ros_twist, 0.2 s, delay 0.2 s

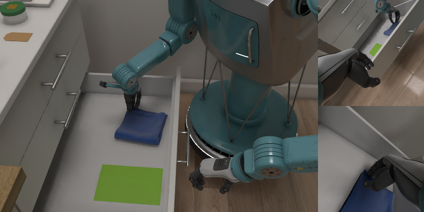R 369 -275 327, 18 11 -98, -84 -50 -21, 20, tips 16 29 124, 21 64 125, 4 64 125. L 478 233 495, 0 0 -100, -49 87 0, 41, tips 15 -19 124, 21 -74 125, 4 -75 125. Camera 861 479 1227, -45 -54 -71, -76 65 -1

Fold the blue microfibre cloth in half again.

right_twist: {linear: {x: -0.001, y: 0.000, z: -0.016}, angular: {x: 0.00, y: 0.00, z: 0.00}}
right_gripper: {position: 0.008}
right_thumb: {thumb_x: 0.007, thumb_y: 0.060, thumb_z: -0.014}
right_index: {index_x: -0.003, index_y: -0.036, index_z: -0.010}
right_middle: {middle_x: 0.000, middle_y: -0.021, middle_z: -0.007}
left_twist: {linear: {x: 0.000, y: 0.000, z: 0.000}, angular: {x: 0.00, y: 0.00, z: 0.00}}
left_gripper: {position: 0.041}
left_thumb: {thumb_x: 0.000, thumb_y: 0.000, thumb_z: 0.000}
left_index: {index_x: 0.000, index_y: 0.000, index_z: 0.000}
left_middle: {middle_x: 0.000, middle_y: 0.000, middle_z: 0.000}
